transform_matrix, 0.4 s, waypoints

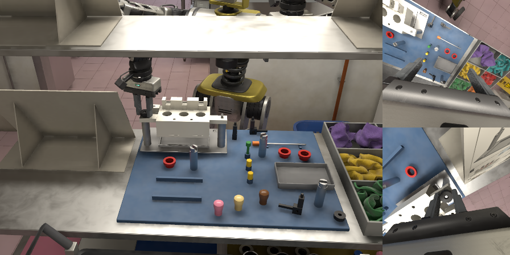R 491 -120 1028, 1 0 -100, -1 -100 0, 29. L 340 280 1224, 0 0 -100, -55 84 0, 110. Base. Camera 1380 449 1637, -77 -35 -54, -40 91 -2
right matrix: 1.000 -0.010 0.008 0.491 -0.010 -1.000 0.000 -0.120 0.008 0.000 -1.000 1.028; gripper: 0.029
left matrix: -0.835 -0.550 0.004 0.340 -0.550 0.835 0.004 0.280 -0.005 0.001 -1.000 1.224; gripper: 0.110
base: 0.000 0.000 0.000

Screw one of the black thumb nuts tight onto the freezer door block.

right matrix: 0.694 -0.720 0.003 0.489 -0.720 -0.694 -0.001 -0.120 0.003 -0.001 -1.000 1.027; gripper: 0.024
left matrix: -0.835 -0.550 0.003 0.340 -0.550 0.835 0.003 0.280 -0.004 0.001 -1.000 1.224
